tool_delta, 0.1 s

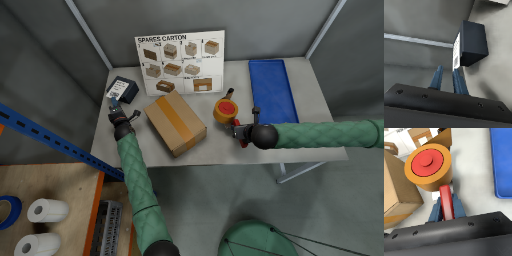R 154 754 368, -27 78 56, 96 19 20, 22. L -421 738 517, -42 8 90, -3 99 -10, 24. Base. Camera 845, -5 90 44, 100 6 0

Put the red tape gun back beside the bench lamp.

R501505525493505495479 L501509500503501498500 B500500500
